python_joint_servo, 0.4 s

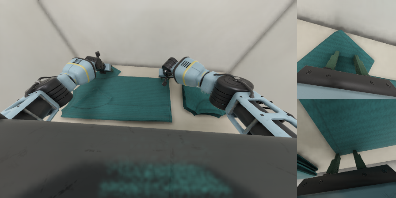R joints 89 6 -94 44 -120 54 -130, 687 -86 817, 44 0 -90, 0 100 0, 40. L joints 81 26 -70 33 64 -39 10, 740 367 818, 59 0 -81, 0 -100 0, 46. Torso joints 470. Base. Camera 140 5 1374, 53 4 -85, 7 -100 0
right.servo_j([1.559, 0.097, -1.633, 0.772, -2.095, 0.951, -2.272])
right.gripper.move(0.040)
left.servo_j([1.422, 0.445, -1.217, 0.578, 1.120, -0.672, 0.166])
left.gripper.move(0.046)
torso.move(0.470)
base.move(0.000, 0.000, 0.000)

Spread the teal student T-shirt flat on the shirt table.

right.servo_j([1.555, 0.090, -1.633, 0.756, -2.094, 0.944, -2.280])
right.gripper.move(0.043)
left.servo_j([1.424, 0.428, -1.210, 0.542, 1.133, -0.666, 0.138])
torso.move(0.469)
